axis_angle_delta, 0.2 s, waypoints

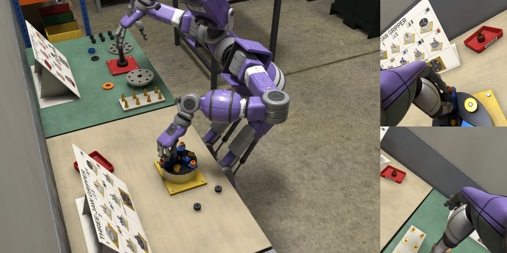R 422 -156 332, 0 0 -100, 100 0 0, 96, tips 15 -12 123, 21 106 124, 4 106 125, -13 107 122. L 484 355 120, -1 0 -100, -97 -22 1, 17, tips 17 -28 124, 22 -61 126, 4 -60 125, -10 -40 62. Base. Camera 887 1447 1211, -32 -70 -64, -90 43 -2

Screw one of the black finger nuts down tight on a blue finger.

right position: 0.0 0.0 0.0; rotation: -0.92 -0.33 -0.21 0.1
left position: 0.0 0.1 0.0; rotation: -0.01 -0.02 -1.00 24.7; gripper: 0.2; thumb: 0.1 -3.4 -1.5; index: -0.2 2.0 -0.8; middle: 0.1 1.6 -0.8; ring: 0.0 0.0 -0.3
base: 0.0 0.0 0.0
